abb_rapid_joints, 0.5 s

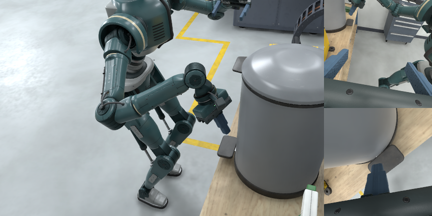R joints 35 64 -14 106 -117 92 50, 495 -416 109, 46 0 -89, -44 -87 -22, 0. L joints 48 43 -20 114 -58 83 -36, 372 105 251, -15 -91 -38, -99 17 0, 110. Torso joints 390. Camera 643 -1136 802, -35 69 -63, 92 38 -9
T_ROB_R: MoveAbsJ [34.5,63.7,-13.7,106.4,-116.7,92.5,50.4], vmax, fine, tool0;
T_ROB_R: g_MoveTo 0.0;
T_ROB_L: MoveAbsJ [48.1,43.1,-19.8,114.1,-58.4,83.0,-36.2], vmax, fine, tool0;
T_ROB_L: g_MoveTo 110.0;
Set_torso [390.2];

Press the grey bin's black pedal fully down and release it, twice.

T_ROB_R: MoveAbsJ [34.8,63.1,-14.4,105.5,-117.0,92.7,50.3], vmax, fine, tool0;
